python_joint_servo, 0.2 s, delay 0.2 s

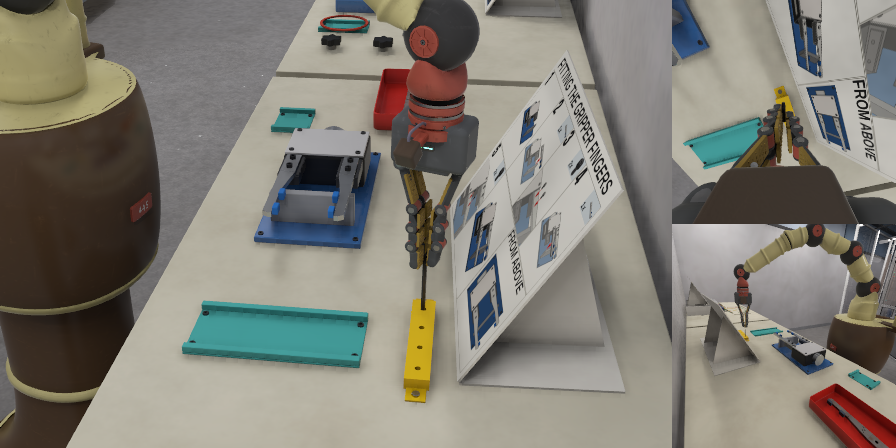R joints 14 41 21 62 -1 56 -99, 742 -175 102, -1 -2 -100, 100 -7 -1, 4. Torso joints 254. Base. Camera 984 -1097 691, -32 80 -50, 93 36 -1
arm.servo_j([0.236, 0.711, 0.372, 1.087, -0.021, 0.974, -1.728])
arm.gripper.move(0.004)
torso.move(0.254)
base.move(0.000, 0.000, 0.000)

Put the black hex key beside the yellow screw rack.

arm.servo_j([0.237, 0.710, 0.372, 1.087, -0.021, 0.974, -1.728])
arm.gripper.move(0.014)
